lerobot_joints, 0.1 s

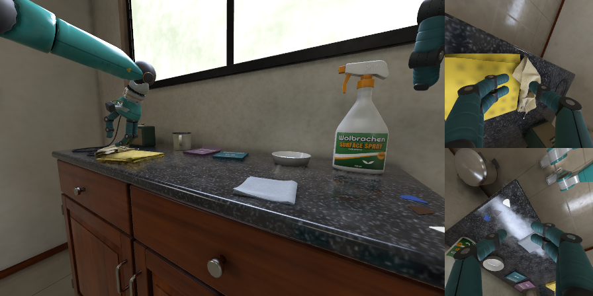R joints 120 53 -54 114 103 -100 -59, 427 -39 987, 9 12 -99, -87 50 -2, 40, tips 0 -29 145, 12 28 147, -12 28 147. L joints 112 101 -93 79 -104 92 112, 461 669 893, -16 50 -85, -27 80 53, 33, tips 0 26 145, 12 -24 146, -12 -24 147. Torso joints 359. Head 33 8. Camera 169 51 941, 83 54 -14, 55 -84 0
{"right_j1.pos": 119.8, "right_j2.pos": 53.1, "right_j3.pos": -54.3, "right_j4.pos": 114.2, "right_j5.pos": 102.6, "right_j6.pos": -100.2, "right_j7.pos": -59.3, "right_grip.pos": 31, "right_thumb_x.pos": 0.0, "right_thumb_y.pos": -29.1, "right_thumb_z.pos": 145.2, "right_index_x.pos": 11.5, "right_index_y.pos": 27.9, "right_index_z.pos": 146.8, "right_middle_x.pos": -11.5, "right_middle_y.pos": 27.7, "right_middle_z.pos": 146.5, "left_j1.pos": 112.3, "left_j2.pos": 100.5, "left_j3.pos": -93.2, "left_j4.pos": 79.1, "left_j5.pos": -103.6, "left_j6.pos": 92.2, "left_j7.pos": 111.9, "left_grip.pos": 26, "left_thumb_x.pos": 0.0, "left_thumb_y.pos": 25.6, "left_thumb_z.pos": 145.1, "left_index_x.pos": 11.5, "left_index_y.pos": -24.2, "left_index_z.pos": 146.4, "left_middle_x.pos": -11.5, "left_middle_y.pos": -24.2, "left_middle_z.pos": 146.6, "t1.pos": 359.5, "pan.pos": 33.1, "tilt.pos": 7.9}

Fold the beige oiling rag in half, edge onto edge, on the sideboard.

{"right_j1.pos": 119.8, "right_j2.pos": 53.1, "right_j3.pos": -54.3, "right_j4.pos": 114.2, "right_j5.pos": 102.6, "right_j6.pos": -100.2, "right_j7.pos": -59.3, "right_grip.pos": 32, "right_thumb_x.pos": 0.0, "right_thumb_y.pos": -29.1, "right_thumb_z.pos": 145.1, "right_index_x.pos": 11.5, "right_index_y.pos": 28.0, "right_index_z.pos": 146.8, "right_middle_x.pos": -11.5, "right_middle_y.pos": 27.8, "right_middle_z.pos": 146.5, "left_j1.pos": 112.2, "left_j2.pos": 100.4, "left_j3.pos": -93.1, "left_j4.pos": 79.3, "left_j5.pos": -103.6, "left_j6.pos": 92.3, "left_j7.pos": 112.2, "left_grip.pos": 26, "left_thumb_x.pos": 0.0, "left_thumb_y.pos": 25.1, "left_thumb_z.pos": 145.2, "left_index_x.pos": 11.5, "left_index_y.pos": -24.8, "left_index_z.pos": 146.3, "left_middle_x.pos": -11.5, "left_middle_y.pos": -24.4, "left_middle_z.pos": 146.7, "t1.pos": 359.5, "pan.pos": 33.1, "tilt.pos": 8.0}
